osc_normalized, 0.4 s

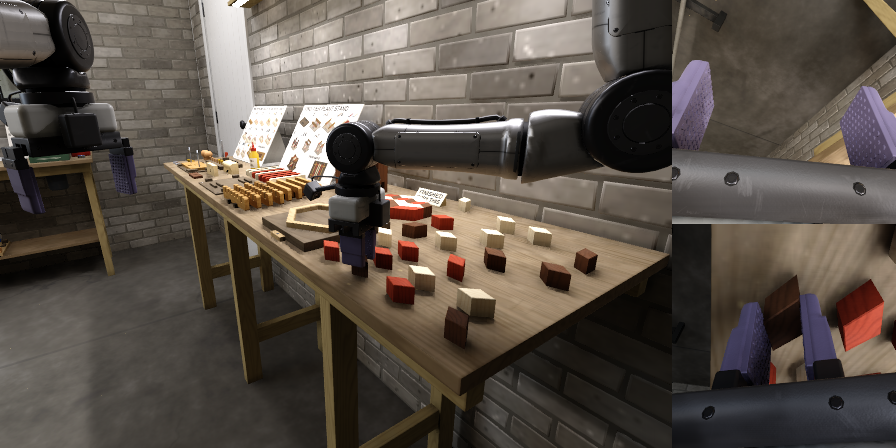R 293 -181 38, 0 0 -100, 6 -100 0, 25. L 517 106 178, 0 0 -100, 0 -100 0, 94. Base. Camera 0 294 274, 55 -78 -31, -82 -57 -3

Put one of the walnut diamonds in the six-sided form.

[0.305, -0.196, 0.279, 0.001, -0.002, -0.324, 1.00, 0.000, 0.000, 0.000, 0.000, 0.000, 0.000, -1.00, 0.000, 0.000, 0.000]
